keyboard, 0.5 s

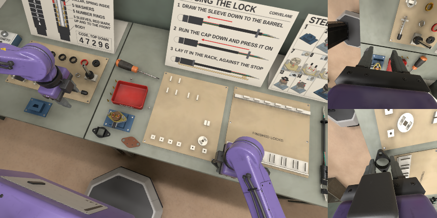R 201 739 84, -1 100 1, 27 -1 96, 43. L -325 645 297, 0 100 0, 27 0 96, 51. Base. Camera 787, 0 93 36, 100 0 0

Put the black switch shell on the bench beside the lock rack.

R> d7 f21 s3 x10
